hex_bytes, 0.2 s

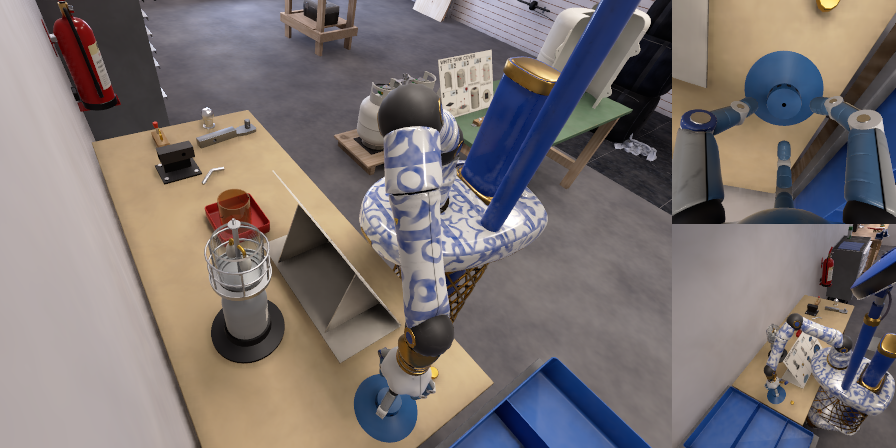R 196 751 275, 0 100 0, 40 0 -91, 67, tips 0 -42 146, 36 21 146, -36 21 146. Base. Camera 839, 7 71 70, 99 -10 0

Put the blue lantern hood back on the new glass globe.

7FC80283F80080080085D800800800800800800800800800800800800
